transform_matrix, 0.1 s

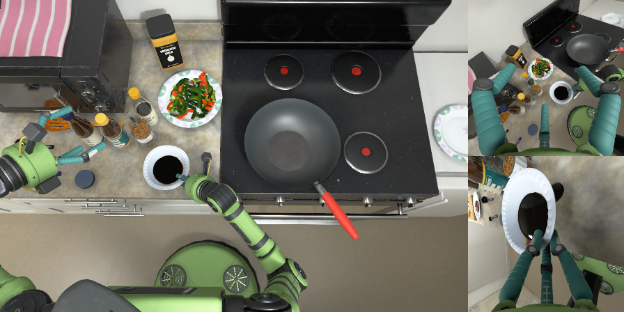R 434 16 87, 40 60 -70, 53 -77 -36, 15. L 434 155 485, 68 -54 -50, -48 -84 26, 102. Camera 185 -160 1121, 30 1 -95, 1 -100 -1
right matrix: 0.752 0.525 0.398 0.434 0.223 -0.771 0.596 0.016 0.620 -0.360 -0.697 0.087; gripper: 0.015
left matrix: 0.556 -0.484 0.676 0.434 -0.066 -0.836 -0.544 0.155 0.829 0.258 -0.497 0.485; gripper: 0.102

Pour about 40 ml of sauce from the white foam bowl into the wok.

right matrix: 0.752 0.525 0.398 0.435 0.222 -0.771 0.597 0.015 0.620 -0.361 -0.696 0.090; gripper: 0.009
left matrix: 0.556 -0.483 0.676 0.434 -0.066 -0.836 -0.544 0.155 0.829 0.258 -0.497 0.485
